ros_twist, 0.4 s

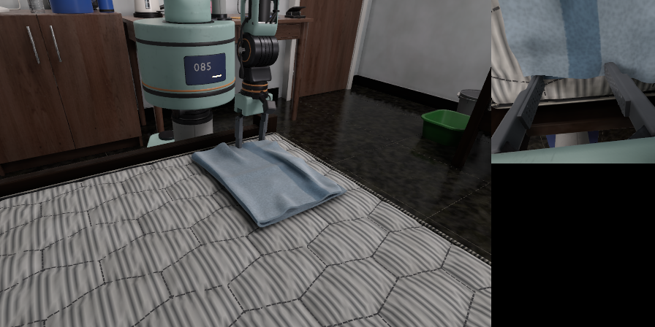R 468 -20 566, 1 -6 -100, 13 -99 6, 70. Camera 1078 -413 914, -74 46 -50, 52 86 2

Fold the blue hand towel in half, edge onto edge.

twist: {linear: {x: -0.001, y: -0.013, z: 0.008}, angular: {x: 0.02, y: 0.00, z: -0.07}}
gripper: {position: 0.080}
